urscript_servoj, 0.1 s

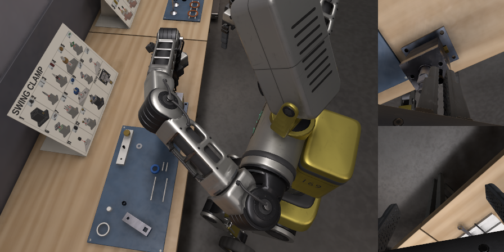R joints 0 103 20 122 -68 100 -130, 309 -360 234, 0 0 -100, 25 97 0, 110. L joints 110 -14 -110 61 -61 80 47, 443 -123 154, 0 0 -100, -36 -93 0, 8. Torso joints 348. Base. Camera 108 393 898, 24 -44 -87, -90 -44 -2
servoj([0.0019, 1.7955, 0.3510, 2.1216, -1.1876, 1.7416, -2.2629]) # right
rq_move(0) # right
servoj([1.9233, -0.2368, -1.9171, 1.0593, -1.0565, 1.3910, 0.8148]) # left
rq_move(236) # left
set_torso([0.348])
set_base([0.000, 0.000, 0.0000])

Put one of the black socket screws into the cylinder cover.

servoj([1.9236, -0.2374, -1.9180, 1.0584, -1.0553, 1.3911, 0.8232]) # left
rq_move(255) # left
set_base([0.000, 0.000, 0.0001])
